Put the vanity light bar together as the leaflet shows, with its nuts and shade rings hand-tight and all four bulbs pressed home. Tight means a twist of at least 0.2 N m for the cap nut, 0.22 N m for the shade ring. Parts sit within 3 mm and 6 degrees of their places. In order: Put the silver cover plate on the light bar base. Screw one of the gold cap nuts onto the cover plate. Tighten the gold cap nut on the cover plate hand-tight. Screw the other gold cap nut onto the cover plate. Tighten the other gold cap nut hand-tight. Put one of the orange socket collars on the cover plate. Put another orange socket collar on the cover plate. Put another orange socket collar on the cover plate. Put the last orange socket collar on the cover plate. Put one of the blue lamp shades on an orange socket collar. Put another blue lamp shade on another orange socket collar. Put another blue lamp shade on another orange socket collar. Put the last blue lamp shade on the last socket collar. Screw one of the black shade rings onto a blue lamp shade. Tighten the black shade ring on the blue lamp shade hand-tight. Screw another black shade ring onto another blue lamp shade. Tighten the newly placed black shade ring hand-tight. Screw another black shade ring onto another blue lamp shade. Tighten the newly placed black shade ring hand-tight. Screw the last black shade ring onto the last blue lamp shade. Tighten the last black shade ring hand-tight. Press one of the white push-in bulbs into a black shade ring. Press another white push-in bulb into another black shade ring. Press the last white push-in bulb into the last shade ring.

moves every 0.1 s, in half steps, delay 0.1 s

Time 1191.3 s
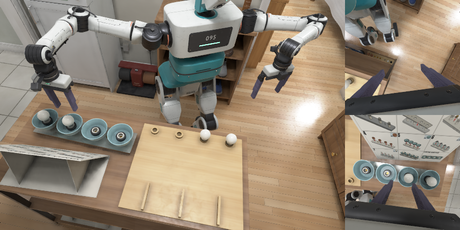C552 R403683398497600501402497521066e407624472 L620695438498600503593501537128e674633493

R600512497
R604514498501498498500
R604512498501498498500e497512481
R604512496
R602512496
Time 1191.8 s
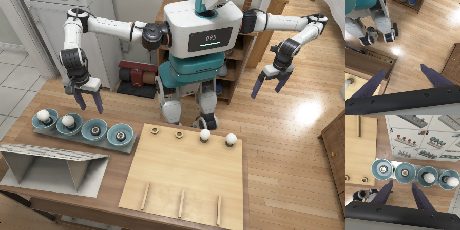C552 R431686397496600501402496520066e407625468 L620694438498600503593501537128e674633493

R602512496
R603512494501498498500
R602512496
R602512496
R602512496
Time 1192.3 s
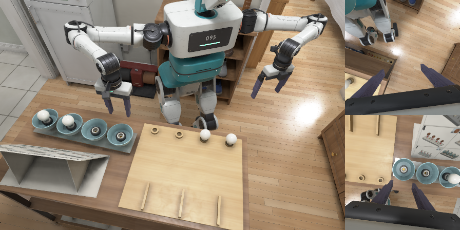C552 R460689396497600501402496519066e408632451 L620695438498600503593501537128e674633493

R602514496
R604512498
R604512498
R605512494e565548401
R603516494501498498500e571534411
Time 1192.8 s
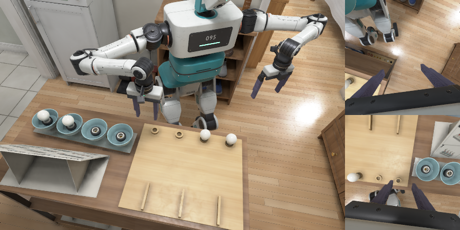C552 R489693395497600501402497519066e421647422 L620695438498600503593501537128e674633493

R602514496e572510422
R600514497e574490430
R600514495e572478438
R602516496e579478442
R605518494499498498500e586478448
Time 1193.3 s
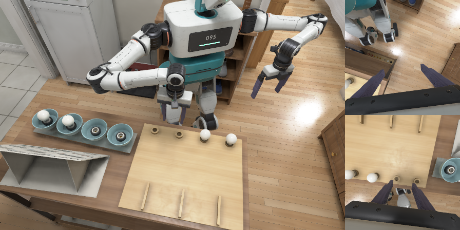C552 R514697394497600502402497518066e438646406 L620695438498600503593501537128e674633493

R603520492e590488455
R601524493e590502463
R599528495501500498500
R590532496
R573538496
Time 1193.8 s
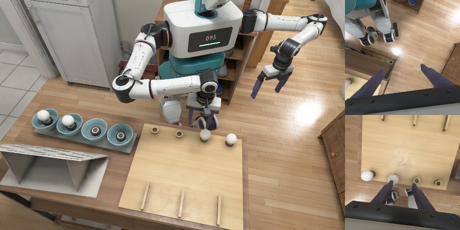C552 R544704392496600502402496518066e469645393 L620695438498600503593501537128e674633493

R546536498499498498500
R518528501
R504516501
hold
hold
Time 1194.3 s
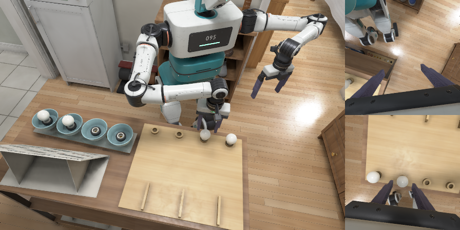C552 R550710392497600501401497517066e474648392 L620695438498600503593501537128e674633493

hold
hold
R500524500
R499546502
R499554502
R499550502
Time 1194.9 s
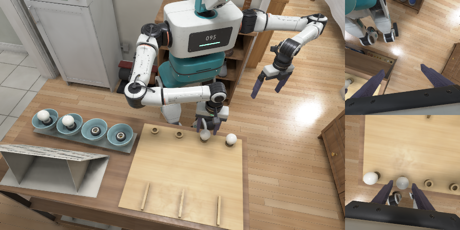C552 R550717392497600501401497517066e474651393 L620695438498600503593501537128e674633493

R499538502
R499522502500500500460
R500508500500500500460
R500502500500500500460
R500502500
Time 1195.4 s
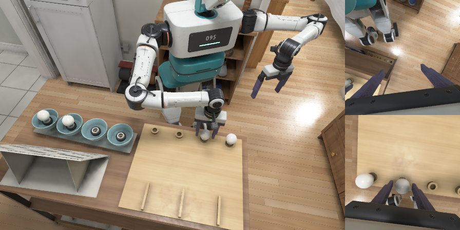C552 R550724393497600501401497517049e473655393 L620695438498600503593501537128e674633493

R500502500500500500460
R500500500500500500490
R500500500500500500490
R500500500500500500490
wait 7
R500480500
R498458501
R487450501
R469454500
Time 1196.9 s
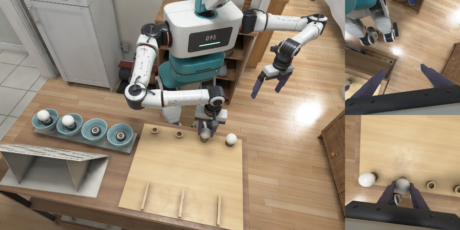C552 R550718393497600501401497517048e472652393 L620695438498600503593501537128e674633493

R438458498500502500500
R410466497
R398474496
R395480498
R395480500
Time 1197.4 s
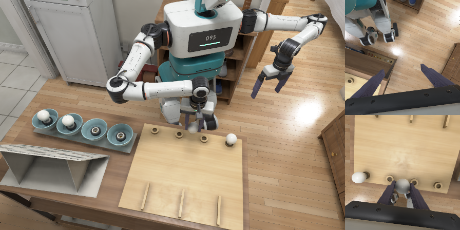C552 R529708392498600501402498518048e449647400 L620695438498600503593501537128e674633493

R392482501
R392484501502502501500
R392486501
R392486501
R392486501
